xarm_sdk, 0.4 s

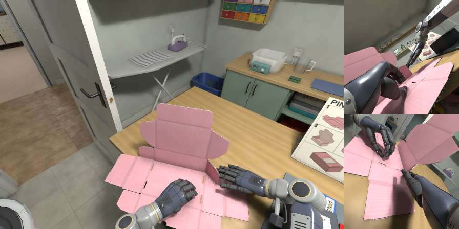R 446 -153 854, 8 14 -99, 48 86 16, 29, tips 56 104 74, 25 143 98, 4 153 102, -17 145 98, -40 123 85. L 384 14 875, 59 -53 -61, -45 41 -79, 12, tips 15 -34 124, 21 -61 125, 4 -61 125, -12 -61 121, -27 -63 109. Base. Head 14 40. Camera 113 20 1490, 74 18 -65, 24 -97 0
right.set_servo_cartesian([446.1, -152.6, 854.1, 170.6, 0.1, 150.9])
right.set_gripper_position(259)
right.move_thumb(55.7, 104.0, 74.2)
right.move_index(25.3, 143.2, 97.7)
right.move_middle(4.1, 153.4, 102.1)
right.move_ring(-17.5, 145.0, 97.9)
right.move_little(-40.1, 123.0, 85.1)
left.set_servo_cartesian([384.1, 13.7, 874.6, -127.7, 0.0, -132.2])
left.set_gripper_position(106)
left.move_thumb(14.6, -33.9, 124.3)
left.move_index(21.1, -60.6, 125.2)
left.move_middle(4.0, -61.0, 125.3)
left.move_ring(-12.5, -61.5, 121.4)
left.move_little(-27.4, -63.1, 109.1)
base.move(0.0, 0.0, 0.0)
head.move(14.0, 40.2)

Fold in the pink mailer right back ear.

right.set_servo_cartesian([424.9, -123.9, 862.0, 170.7, 0.0, 144.9])
right.set_gripper_position(257)
right.move_thumb(55.5, 104.0, 74.4)
right.move_index(28.2, 142.8, 97.5)
right.move_middle(4.1, 153.0, 101.5)
right.move_ring(-17.4, 145.2, 97.8)
right.move_little(-40.1, 123.1, 85.0)
left.set_servo_cartesian([384.4, 13.4, 865.3, -128.3, 0.0, -132.1])
left.set_gripper_position(327)
left.move_thumb(13.8, -9.4, 126.2)
left.move_index(21.1, -60.8, 125.2)
left.move_middle(4.1, -60.9, 125.6)
left.move_ring(-12.5, -61.2, 121.4)
left.move_little(-27.3, -63.7, 109.1)
base.move(0.1, -0.1, 0.0)
